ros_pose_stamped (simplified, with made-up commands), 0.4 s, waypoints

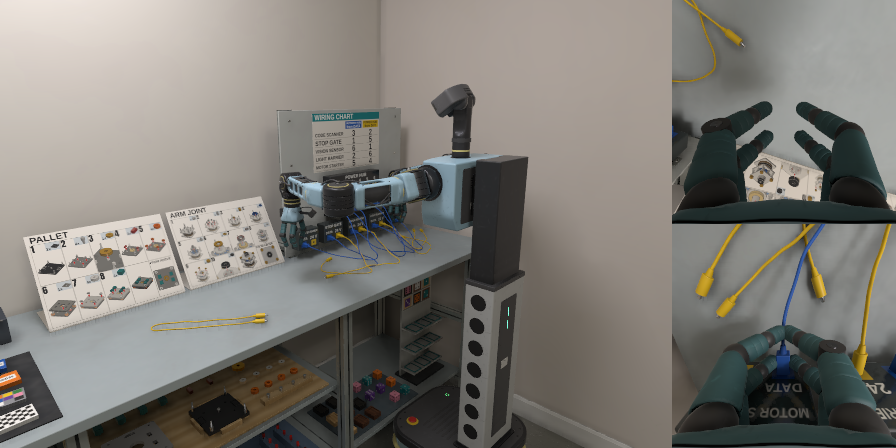R 600 -322 75, -5 -1 -100, -3 100 0, 0, tips 19 -4 131, 19 5 132, -19 11 130, -19 -14 130. L 436 454 161, 1 0 -100, -42 91 0, 24, tips 18 20 131, 19 -20 131, -19 -20 131, -19 20 131. Base. Camera -815 1367 626, 72 -65 -25, -67 -74 -2
right_pose: {position: {x: 0.5997, y: -0.3222, z: 0.0749}, orientation: {x: 0.015, y: -1.000, z: 0.003, w: 0.025}}
right_gripper: {position: 0.0000}
right_thumb: {thumb_x: 0.0190, thumb_y: -0.0043, thumb_z: 0.1306}
right_index: {index_x: 0.0186, index_y: 0.0047, index_z: 0.1318}
right_middle: {middle_x: -0.0186, middle_y: 0.0114, middle_z: 0.1303}
right_ring: {ring_x: -0.0186, ring_y: -0.0139, ring_z: 0.1302}
left_pose: {position: {x: 0.4360, y: 0.4539, z: 0.1607}, orientation: {x: -0.217, y: 0.976, z: 0.000, w: 0.005}}
left_gripper: {position: 0.0239}
left_thumb: {thumb_x: 0.0184, thumb_y: 0.0202, thumb_z: 0.1311}
left_index: {index_x: 0.0186, index_y: -0.0199, index_z: 0.1310}
left_middle: {middle_x: -0.0186, middle_y: -0.0201, middle_z: 0.1310}
left_ring: {ring_x: -0.0186, ring_y: 0.0202, ring_z: 0.1313}
base: {forward: 0.0000, left: 0.0000, turn_left: 0.000}

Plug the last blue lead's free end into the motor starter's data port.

right_pose: {position: {x: 0.6074, y: -0.3229, z: 0.0767}, orientation: {x: 0.015, y: -1.000, z: 0.001, w: 0.016}}
right_gripper: {position: 0.0158}
right_thumb: {thumb_x: 0.0190, thumb_y: -0.0189, thumb_z: 0.1309}
right_index: {index_x: 0.0186, index_y: 0.0183, index_z: 0.1311}
right_middle: {middle_x: -0.0186, middle_y: 0.0187, middle_z: 0.1309}
right_ring: {ring_x: -0.0186, ring_y: -0.0186, ring_z: 0.1307}
left_gripper: {position: 0.0247}
left_thumb: {thumb_x: 0.0188, thumb_y: 0.0204, thumb_z: 0.1306}
left_index: {index_x: 0.0186, index_y: -0.0211, index_z: 0.1307}
left_middle: {middle_x: -0.0186, middle_y: -0.0205, middle_z: 0.1305}
left_ring: {ring_x: -0.0186, ring_y: 0.0207, ring_z: 0.1309}
